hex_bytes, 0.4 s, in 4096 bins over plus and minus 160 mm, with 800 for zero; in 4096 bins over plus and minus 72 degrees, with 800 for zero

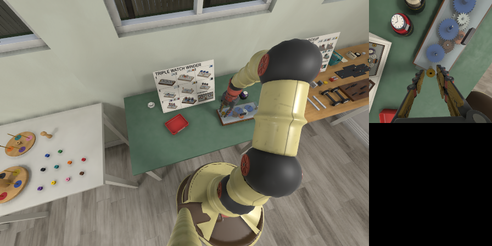R 272 802 515, 0 100 0, 71 0 -71, 35. Base. Camera 887, 0 88 47, 100 0 0

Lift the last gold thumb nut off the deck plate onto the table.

8018007EC7FB7FFD01BB4800800800
